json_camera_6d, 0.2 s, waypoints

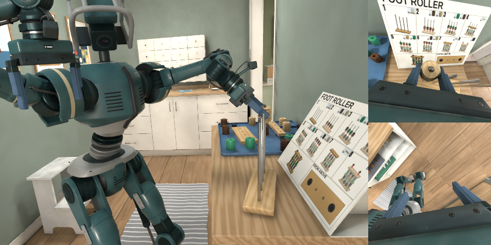R -287 -53 539, 7 97 25, -58 24 -78, 110. L 258 -30 782, 73 68 -10, -36 25 -90, 40. Base. Camera 408, -7 -97 -25
{"right": {"position": [-0.287, -0.053, 0.539], "rotation": [0.813, 0.089, -0.575, -0.578, 0.239, -0.780], "gripper": 0.110}, "left": {"position": [0.258, -0.030, 0.782], "rotation": [0.584, -0.689, -0.429, -0.360, 0.254, -0.898], "gripper": 0.040}, "base": [0.000, 0.000, 0.000]}

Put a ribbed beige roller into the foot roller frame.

{"right": {"position": [-0.287, -0.053, 0.539], "rotation": [0.813, 0.089, -0.575, -0.578, 0.239, -0.780], "gripper": 0.110}, "left": {"position": [0.258, -0.024, 0.784], "rotation": [0.584, -0.690, -0.428, -0.360, 0.253, -0.898], "gripper": 0.031}, "base": [0.000, 0.000, 0.000]}
